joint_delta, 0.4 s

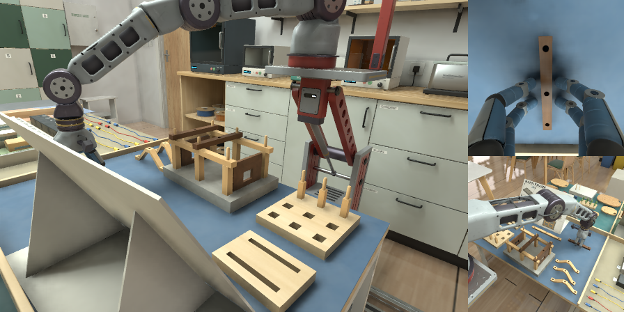R joints 20 92 34 0 54 -24, 877 -261 17, 0 0 -100, 100 7 0, 28, tips 18 -23 146, 18 22 146, -18 22 146, -18 -23 147. Torso joints 571. Base. Camera 1093 470 356, -70 -62 -36, -67 74 3

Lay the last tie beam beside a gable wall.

R500505493500502500501t500501500i500499500m500500500r500500500
